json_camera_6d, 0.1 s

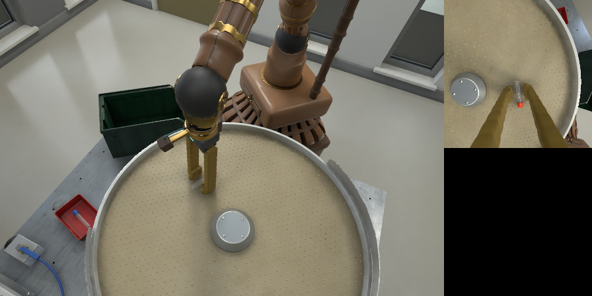R -56 84 800, -5 58 81, -65 -64 41, 33. Camera 990, 6 -58 -81
{"arm": {"position": [-0.056, 0.084, 0.800], "rotation": [-0.754, 0.509, -0.415, -0.655, -0.636, 0.409], "gripper": 0.033}}

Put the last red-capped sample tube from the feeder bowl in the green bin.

{"arm": {"position": [-0.056, 0.085, 0.802], "rotation": [-0.754, 0.509, -0.415, -0.654, -0.635, 0.410], "gripper": 0.023}}
